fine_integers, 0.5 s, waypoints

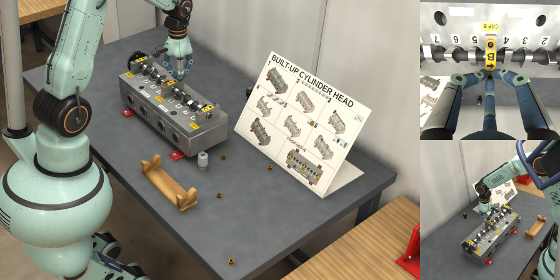R 423 86 1008, 1 0 -100, 48 88 0, 8, tips 0 -12 147, 11 6 146, -10 5 146. Base. Camera -476 -1208 1988, 49 61 -62, 79 -62 1
42333,8618,100802,7741,30386,-18,807,0,-1218,14656,1061,628,14607,-1034,525,14626,0,0,0

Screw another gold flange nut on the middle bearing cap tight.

42368,8684,100844,22638,21746,66,0,0,-356,14234,29,126,14042,-41,45,14086,-2,-23,1
